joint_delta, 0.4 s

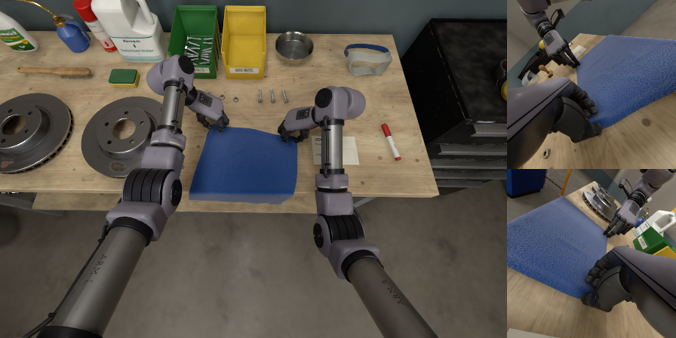R joints 35 -5 78 32 -101 -66, 582 -126 17, 0 0 -100, 20 98 0, 19, tips 15 30 125, 22 63 126, 5 63 125, -11 40 67, -27 37 60. L joints 54 -3 43 35 -99 -90, 626 135 17, 0 0 -100, 13 99 0, 18, tips 15 -30 125, 22 -63 126, 5 -64 125, -11 -40 66, -27 -37 60. Torso joints 492. Base. Camera 216 0 679, 36 0 -93, 0 -100 0

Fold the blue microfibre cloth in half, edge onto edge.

R499494496493503499481t500509500i499489499m500492500r500501499l500500500 L490494514495499506482t500492500i499509500m500508500r500500500l500500500 B500500500
